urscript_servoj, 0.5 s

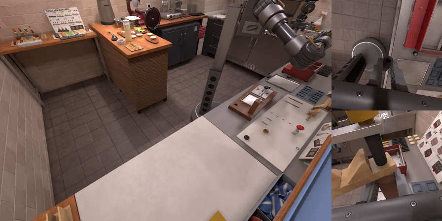R joints 57 49 -68 124 -29 -15 75, 509 -76 1197, 40 82 -40, 90 -44 0, 32. L joints 116 38 -120 130 -67 7 53, 420 260 1172, 0 0 -100, 82 -57 0, 17. Torso joints 936. Base. Camera -70 -1438 1580, -28 65 -71, 91 40 0
servoj([0.9888, 0.8509, -1.1841, 2.1634, -0.5035, -0.2668, 1.3053]) # right
rq_move(182) # right
servoj([2.0245, 0.6637, -2.1008, 2.2659, -1.1639, 0.1243, 0.9212]) # left
rq_move(216) # left
set_torso([0.936])
set_base([0.000, 0.000, 0.0000])

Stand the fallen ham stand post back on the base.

servoj([0.9872, 0.8556, -1.1825, 2.1691, -0.5015, -0.2652, 1.3092]) # right
rq_move(204) # right
servoj([2.0226, 0.6621, -2.1000, 2.2676, -1.1630, 0.1214, 0.9245]) # left
rq_move(255) # left
set_base([0.000, 0.000, -0.1487])
